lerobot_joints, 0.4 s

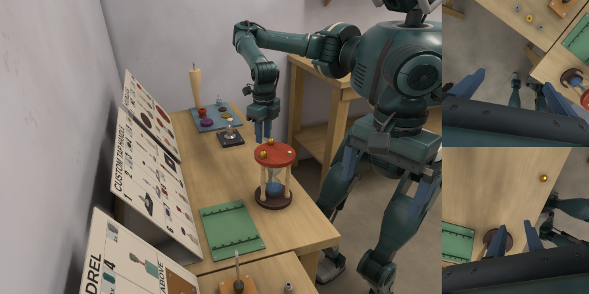R joints 107 51 -109 119 -84 80 -36, 394 -199 954, 1 0 -100, -98 -19 -1, 33. L joints 105 41 -89 82 -80 102 -138, 519 237 1081, 1 0 -100, 0 -100 0, 110. Torso joints 380. Base. Camera 946 418 1423, -46 -72 -52, -82 57 -7
{"right_j1.pos": 107.2, "right_j2.pos": 51.3, "right_j3.pos": -108.9, "right_j4.pos": 119.2, "right_j5.pos": -83.9, "right_j6.pos": 80.2, "right_j7.pos": -35.5, "right_grip.pos": 30, "left_j1.pos": 105.3, "left_j2.pos": 41.2, "left_j3.pos": -89.0, "left_j4.pos": 82.0, "left_j5.pos": -80.2, "left_j6.pos": 102.2, "left_j7.pos": -138.0, "left_grip.pos": 100, "t1.pos": 380.3, "forward.pos": 0.0, "left.pos": 0.0, "turn_left.pos": 0.0}

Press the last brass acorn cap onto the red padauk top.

{"right_j1.pos": 104.0, "right_j2.pos": 67.0, "right_j3.pos": -116.1, "right_j4.pos": 130.6, "right_j5.pos": -94.9, "right_j6.pos": 76.4, "right_j7.pos": -38.3, "right_grip.pos": 30, "left_j1.pos": 105.4, "left_j2.pos": 41.1, "left_j3.pos": -89.0, "left_j4.pos": 81.9, "left_j5.pos": -80.2, "left_j6.pos": 102.3, "left_j7.pos": -138.1, "left_grip.pos": 100, "t1.pos": 378.7, "forward.pos": -0.2, "left.pos": 0.1, "turn_left.pos": 0.0}
